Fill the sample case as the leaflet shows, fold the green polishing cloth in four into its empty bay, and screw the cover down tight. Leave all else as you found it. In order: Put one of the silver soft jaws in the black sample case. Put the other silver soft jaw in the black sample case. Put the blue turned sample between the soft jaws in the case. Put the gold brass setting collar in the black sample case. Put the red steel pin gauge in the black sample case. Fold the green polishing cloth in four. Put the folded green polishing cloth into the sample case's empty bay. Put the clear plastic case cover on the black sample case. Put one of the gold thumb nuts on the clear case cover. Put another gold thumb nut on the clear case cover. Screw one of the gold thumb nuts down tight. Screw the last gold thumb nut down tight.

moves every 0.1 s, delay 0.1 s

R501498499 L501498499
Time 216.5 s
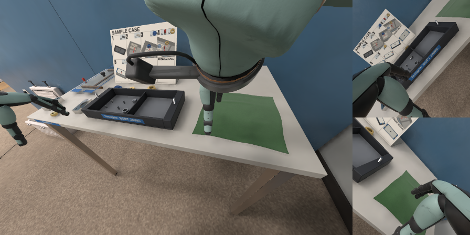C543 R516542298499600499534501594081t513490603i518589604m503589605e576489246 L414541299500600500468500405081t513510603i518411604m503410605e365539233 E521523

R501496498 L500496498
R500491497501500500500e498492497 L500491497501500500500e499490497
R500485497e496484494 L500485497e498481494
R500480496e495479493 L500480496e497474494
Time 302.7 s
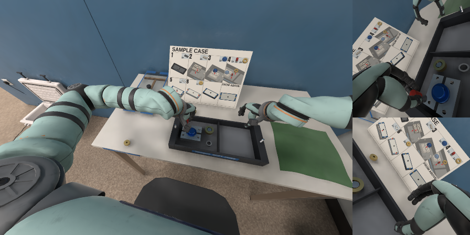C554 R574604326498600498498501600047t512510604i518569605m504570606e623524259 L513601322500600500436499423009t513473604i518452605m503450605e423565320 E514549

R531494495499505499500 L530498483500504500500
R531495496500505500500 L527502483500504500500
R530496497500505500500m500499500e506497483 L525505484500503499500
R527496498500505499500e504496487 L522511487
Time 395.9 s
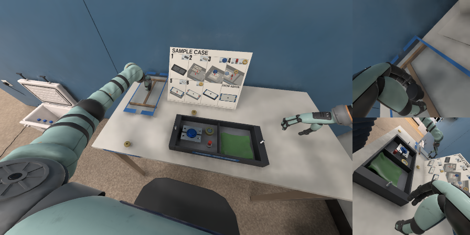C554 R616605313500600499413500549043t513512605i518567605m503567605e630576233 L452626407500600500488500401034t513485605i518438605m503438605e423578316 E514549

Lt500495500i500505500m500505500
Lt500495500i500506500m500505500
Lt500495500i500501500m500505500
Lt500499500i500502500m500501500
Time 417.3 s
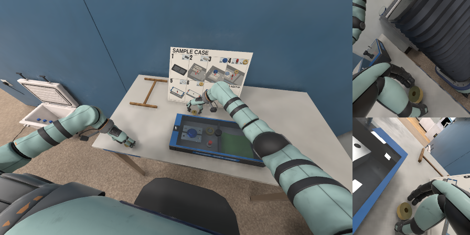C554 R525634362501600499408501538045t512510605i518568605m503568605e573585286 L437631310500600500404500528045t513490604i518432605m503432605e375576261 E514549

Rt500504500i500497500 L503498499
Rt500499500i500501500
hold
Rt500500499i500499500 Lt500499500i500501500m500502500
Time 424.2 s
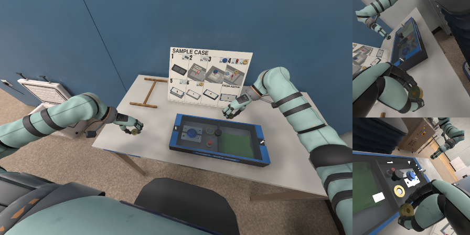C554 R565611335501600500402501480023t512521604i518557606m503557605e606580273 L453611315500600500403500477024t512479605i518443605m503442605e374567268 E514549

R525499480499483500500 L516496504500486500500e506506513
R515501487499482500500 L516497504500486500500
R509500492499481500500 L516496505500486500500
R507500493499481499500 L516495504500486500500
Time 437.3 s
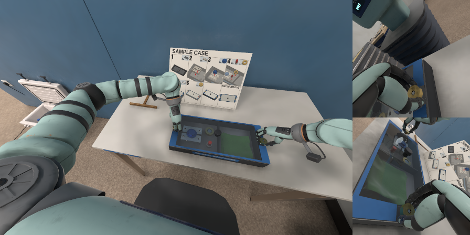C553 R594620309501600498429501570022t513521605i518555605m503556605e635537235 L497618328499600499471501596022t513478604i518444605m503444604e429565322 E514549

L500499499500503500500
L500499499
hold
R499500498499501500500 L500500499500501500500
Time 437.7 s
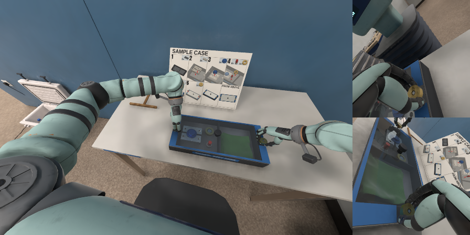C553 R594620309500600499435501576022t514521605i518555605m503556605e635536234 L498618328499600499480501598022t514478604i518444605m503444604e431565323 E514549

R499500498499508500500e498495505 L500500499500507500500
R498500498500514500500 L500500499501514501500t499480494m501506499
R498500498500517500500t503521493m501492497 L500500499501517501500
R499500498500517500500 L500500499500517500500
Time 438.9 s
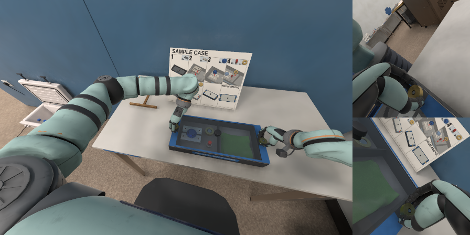C553 R594620309499600498498502600022t513522604i518555605m504557605e635538234 L498618328499600499547501588022t513478604i518444605m503443605e445561325 E514549

R498499499500518500500 L500500498501517500500
R498500499500517500500e498504513 L500500498500518500500e511494502
R498499499500517500500 L500499498500518500500
R498499499500518500500 L500499498501517501500e511490501
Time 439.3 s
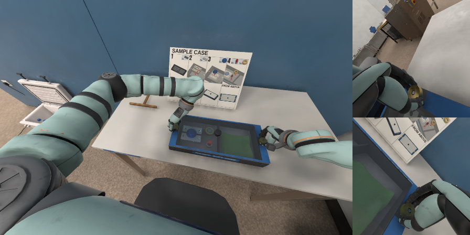C554 R594619309499600499524502597022t513522604i518555605m504557605e634540237 L498618328499600500569501573022t513478604i518444605m503443605e449559325 E514549

R498499499500518500500 L501500498501517501500e511488500
R498499499500518500500 L501500498500517500500e510490500
R498499499499518500500 L501499498500517500500
R497499499499517500500 L500499498500518500500e508493500
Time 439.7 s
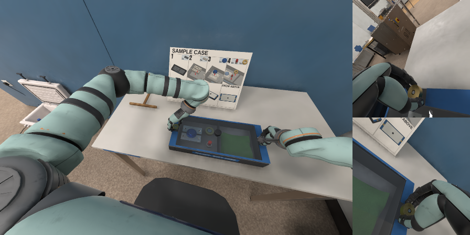C554 R594620308498600499549502587022t513522604i518556605m504557605e633542242 L499618328498600500585501552022t513478604i518443605m503443605e453554326 E514549

R497499499500517499500 L500500498500518500500e507491500
R498499498500517499500 L500500498501516500500
R498499499500511500500 L500499498501510500500
R497499499 Lm501508496
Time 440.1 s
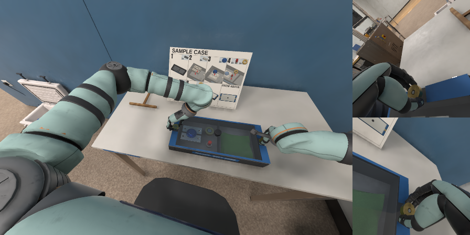C554 R594619308499600499569502572022t513522604i518556605m504558605e631544249 L499618328498600501595502530022t512477604i518443605m503443605e455551326 E514549

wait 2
Rt502510497i499493498m500495498 Lt499491498i500507499m500504499
Rt500500501i500499500m500499500 Lt500501500i500501500m500500501
Rt500499500i500501500m500501500 Li500499500m500499501
Rt500498500i500501500m500501500 L499500498t500502500i499499500m500499500
Ri500502500m500502500 Lt500502500i499498500m500498500
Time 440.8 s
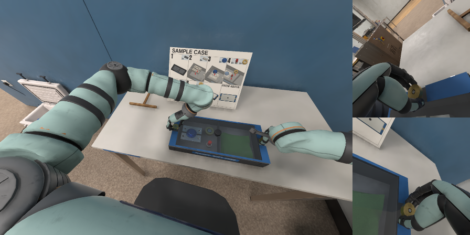C554 R594620308499600499570502571025t513521605i519558606m503560606e631544250 L499618327498600501596502529025t513479604i519441605m503441606e455551326 E514549

Rt500497500i500502500m500502500 Lt500503500i500498500m500497500
Rt500492500i500508500m501508500 Lt500509500i500491500m500492500
Rt500491500i499509499m501510499 Li500491500
Rm500506499 Li500494500
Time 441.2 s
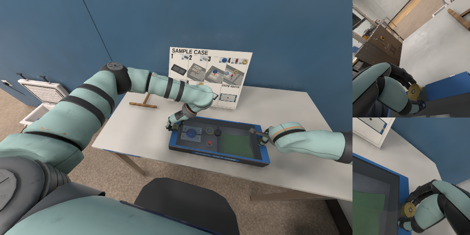C554 R594620308498600499570502571036t512516604i519563606m504565606e631544250 L499618327498600501596502529036t513485604i518435606m503436606e455551326 E514549

Ri499503500m500501500 Li500499500
hold
hold
R500498498500498500500t500499500 L499498499500498499500t500501500i500499500m500499500
R501498497500493500500 L498497498500493499500
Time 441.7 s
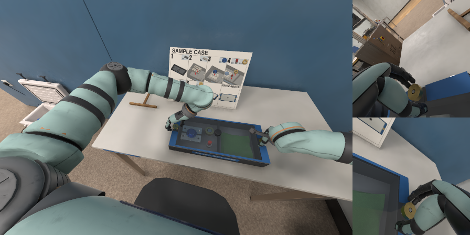C554 R594620308498600499570502571045t512511604i517568605m504568606e631544250 L499618327498600501596502529044t513489604i518432606m503433606e455551326 E514549

R501498498500487500500 L498497498500487500500
R500498499500482500500 L499497499500482500500
R499498499500475501500 L500498499501475500500
R499498499500467501500 L499499499501467500500
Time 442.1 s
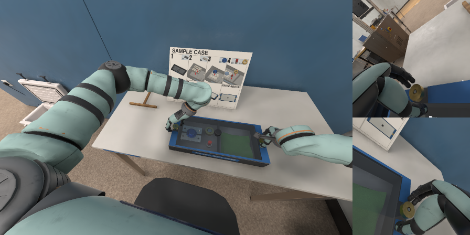C554 R594620308499600498556502583045t512510604i517568606m504568606e633543245 L499617327498600501589501546045t513489604i518431606m503432606e454550326 E514549

R499498499500463501500 L499499499500463499500
R499498499500461501500 L499499500500462499500
R499499499500461501500 L498499500501462499500
R499499499500461501500e498485497 L498500500501462499500
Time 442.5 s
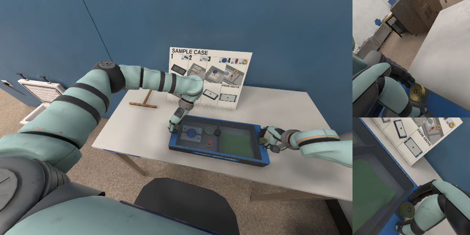C554 R594620308499600497504503600045t512510604i517568606m504568606e635539235 L499617327498600501552500585045t513489604i518431606m503432606e449550327 E514549

R499498498500464501500 L499500499500464499500
R499497499501469501500 L498498499500468499500
R500498500501471501500e499499506 L498498500500471499500
R500499500500468501500 L499499500500468499500
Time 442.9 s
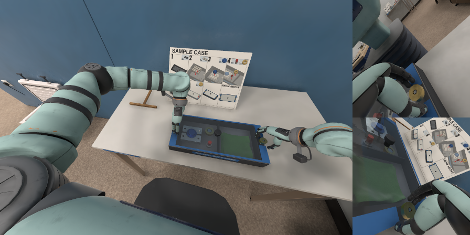C554 R594620308500600497452503587045t512510604i517568606m504568606e634533234 L498618327498600501499499600045t513489604i518431606m503432606e438552326 E514549

R498499499500463501500 L499499498501464499500
R497497500500461501500 L499498498501463499500e470496494
R498498500500461501500 L498498499500462499500
R498499499500461501500 L497498500500462499500
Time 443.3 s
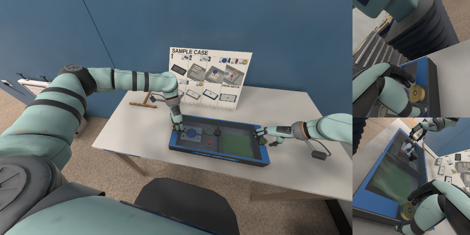C554 R593619309501600497414502550045t512510604i517568606m504568606e634539238 L498617327498600501448498586045t513489604i518431606m503432606e426551324 E514549

R498499499500461501500 L498498499501462499500
R499499499500462500500 L498499499501462499500e478486491
R499499499500462500500 L498500499501462499500
R499499499500462499500e487505532 L499499499501462499500
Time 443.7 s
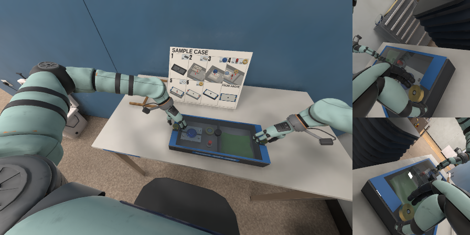C554 R593619308500600498400500493045t512510604i517568606m504568606e632545248 L497617327498600501409498542045t513489604i518431606m503432606e414546319 E514549

R499499500500462499500 L499499498501463499500
R500498499500462499500 L499499497501464500500e492502496
R500499499500462499500 L500499497500463500500
R499499499500462499500 L500498499501461499500
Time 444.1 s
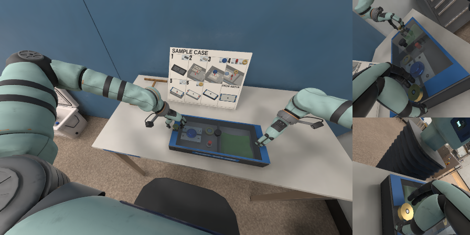C554 R592620308500600499421499439045t512510604i517568606m504568606e626547260 L497618326497600501401498486045t513489604i518431606m503432606e411541318 E514549

R500498499500461499500 L500498500502461499500
R500498499500461498500 L500498499502461499500
R500499499500461498500 L500499499502461500500
R500499499500461499500e489496514 L500499499502461500500
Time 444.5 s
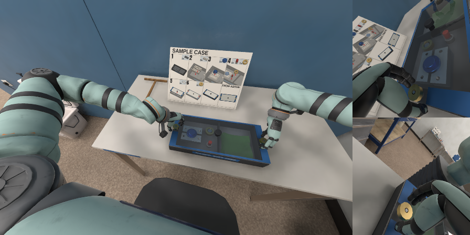C554 R592619307500600500468500405045t512510604i517568606m504568606e621548268 L498618326499600500426499433045t513489604i518431606m503432606e410551317 E514549

R501499499500462499500 L500499499501461500500
R500498499500462499500 L500498500501461501500
R499498499501462500500 L500498499501462501500e539505511
R499499499501466500500 L500499498502467501500
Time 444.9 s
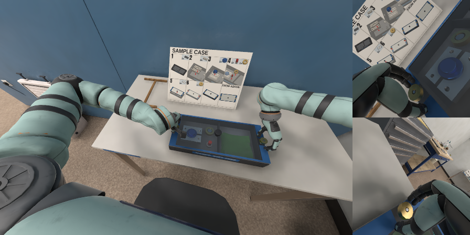C554 R593619307500600500527500404045t512510604i517568606m504568606e618548272 L498618326500600500477500403045t513489604i518431606m503432606e422558321 E514549

R500499499500473500500t500502500i500499500m500499500 L500499499502473502500t500499500i500501500m500501500
R500498500500480500500t500504500i500498500m500498500 L500499500500479502500t500497500i499502500e519512502
R502498501500485499500t500501500i500499500m500499500 L500498501500488501500t500499500i500501500e505522497
R501499500500491499500 L499499500i500501500
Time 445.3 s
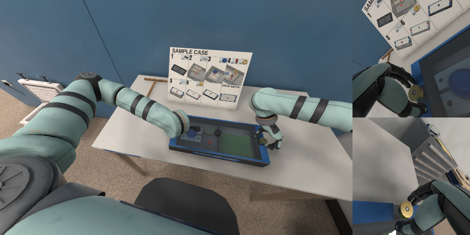C554 R593619307499600500565501424043t513512604i517567606m504567606e618549272 L499618326499600501520501402044t513489604i518432606m503432606e433559324 E514549

hold
hold
R500498499
Rt500501500i500499500m500498500 Lt500499500i500501500m500502500
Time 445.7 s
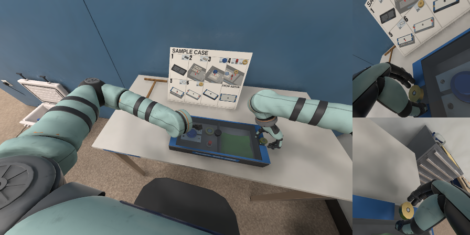C554 R594620307500600500571500430042t512512604i517567606m504567606e619550271 L499618326499600501524501403043t513488604i518433606m503433606e434562324 E514549

R500498499501500500500t500503500i500498500 L500499499499500500500t500497500i500503500
R500498500502500501500t500501500i500499500 L501498498499500499500t500499500i500501500
R500498500t500505500i500495500m500494500 L501498498499500499500t500495500i500505500m500506500
Ri500494500 L501498499i500506500
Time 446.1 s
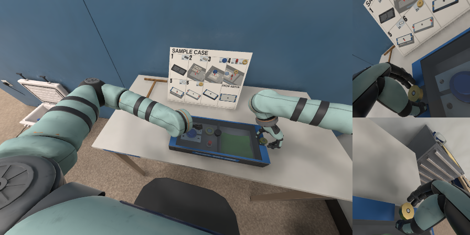C554 R594619307499600501571502430039t513513604i517566606m504565606e619550270 L499618326499600500523500403039t513487604i518435606m503434606e433562324 E514549

Rt500504500m500494500 Lt500496500m500506500
Rt500504500i500494500m500494500 Lt500496500i500506500m500506500
Rt500504500i500494500m500494500 Lt500496500i500506500m500506500
Rt500504500i500494500m500494500 Lt500496500i500506499m500501499
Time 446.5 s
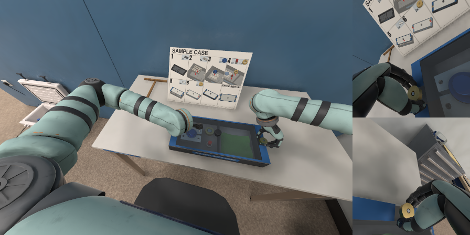C554 R594619307499600502571502430029t513518604i517559606m504558606e619550270 L500618326500600499523500403029t513482604i518441606m503441606e434562324 E514549

Rt500501500i500498499m500498499 Lt500496500i500502500m500500499
Rt501508498i500494498m500496498 Lt500499500i500503499m500503499
Rt501516496i500489497m500494497 Lt500492498i499508498m500507498
Rt502521494i500487496m500492497 Lt501484496i499513496m500509498
Rt501515496i499490497m500493498 Lt502481494i499515495m500510497
Rt501512497i499491498m500494498
